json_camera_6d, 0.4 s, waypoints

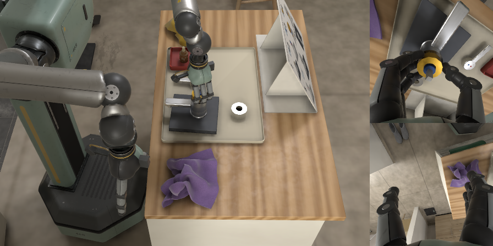R -136 150 1126, 2 60 80, 21 -78 58, 126, tips 0 -75 145, 23 74 147, 0 74 147, -23 74 147. L 46 -103 1549, 2 60 80, -36 -74 56, 41, tips 0 27 144, 23 -22 145, 0 -32 146, -23 -22 145. Base. Camera 1301, -2 -60 -80
{"right": {"position": [-0.136, 0.150, 1.126], "rotation": [-0.977, -0.159, 0.143, 0.213, -0.784, 0.583], "gripper": 0.126, "thumb": [0.000, -0.075, 0.145], "index": [0.023, 0.074, 0.147], "middle": [0.000, 0.074, 0.147], "ring": [-0.023, 0.074, 0.147]}, "left": {"position": [0.046, -0.103, 1.549], "rotation": [-0.931, 0.302, -0.205, -0.365, -0.741, 0.564], "gripper": 0.041, "thumb": [0.000, 0.027, 0.144], "index": [0.023, -0.022, 0.145], "middle": [0.000, -0.032, 0.146], "ring": [-0.023, -0.022, 0.145]}, "base": [0.000, 0.000, 0.000]}

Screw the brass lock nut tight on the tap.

{"right": {"position": [-0.136, 0.150, 1.126], "rotation": [-0.977, -0.159, 0.143, 0.213, -0.784, 0.583], "gripper": 0.126, "thumb": [0.000, -0.075, 0.145], "index": [0.023, 0.074, 0.147], "middle": [0.000, 0.074, 0.147], "ring": [-0.023, 0.074, 0.147]}, "left": {"position": [0.048, -0.103, 1.548], "rotation": [-0.826, -0.440, 0.351, 0.563, -0.670, 0.485], "gripper": 0.026, "thumb": [0.000, 0.003, 0.135], "index": [0.023, -0.014, 0.143], "middle": [0.000, -0.011, 0.141], "ring": [-0.023, -0.014, 0.143]}, "base": [0.000, 0.000, 0.000]}
